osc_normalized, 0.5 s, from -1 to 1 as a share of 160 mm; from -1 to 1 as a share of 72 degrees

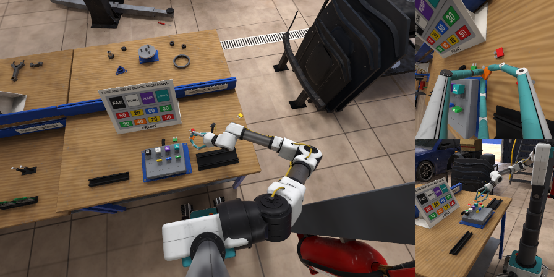R 530 -13 67, 50 57 -65, -38 -53 -76, 19, tips 0 -10 196, 19 4 198, -18 4 198. Base. Camera 35 -20 1135, 40 -7 -91, -18 -98 0

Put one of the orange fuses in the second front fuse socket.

[-0.448, 0.119, 0.113, -0.328, -0.227, 0.253, 0.95, 0.000, 0.000, 0.000, 0.000, 0.000, 0.000, 0.000, 0.000, 0.000, 0.000, 0.000, 0.000]
